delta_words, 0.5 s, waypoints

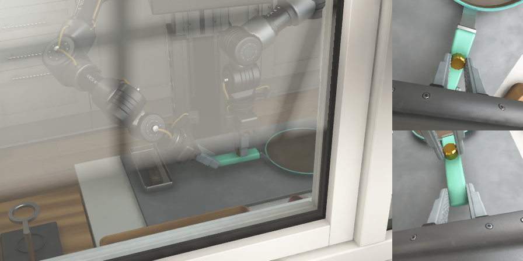R 4 942 1368, 73 64 22, 29 0 -96, 29. L 79 926 1391, -1 100 1, 33 1 -95, 23. Camera 1003, -2 53 85, 100 4 0

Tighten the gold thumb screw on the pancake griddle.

R up 1 tipaway 0 close 29 L right 0 open 13
